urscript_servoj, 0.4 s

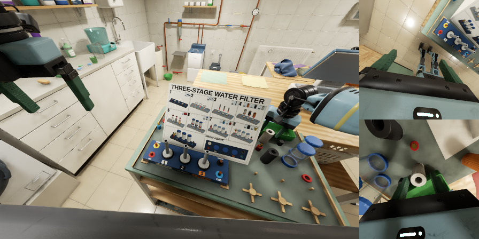R joints 105 55 -97 78 -90 81 -120, 544 -415 940, 0 0 -100, 60 80 0, 55. L joints 140 59 -84 118 122 -110 72, 343 277 1232, 0 0 -100, 11 -99 0, 110. Torso joints 472. Base. Head 3 45. Camera 151 4 1394, 71 4 -71, 5 -100 0
servoj([1.8299, 0.9590, -1.6880, 1.3652, -1.5675, 1.4115, -2.0931]) # right
rq_move(126) # right
servoj([2.4356, 1.0361, -1.4659, 2.0601, 2.1244, -1.9279, 1.2563]) # left
rq_move(0) # left
set_torso([0.472])
set_base([0.000, 0.000, 0.0000])
set_head([0.0524, 0.7844])

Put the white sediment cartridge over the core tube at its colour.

servoj([1.7940, 0.9482, -1.6924, 1.3446, -1.5779, 1.3740, -2.1002]) # right
rq_move(181) # right
set_base([0.000, 0.000, -0.0005])
